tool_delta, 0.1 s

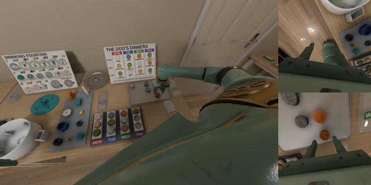R 151 572 429, 0 100 -1, 99 0 16, 53. L -535 476 -40, 0 100 0, 55 0 83, 69. Base. Camera 637, 0 80 60, 100 0 0

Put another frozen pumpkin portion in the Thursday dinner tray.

R501502504500500500500 L500500500 B500500500
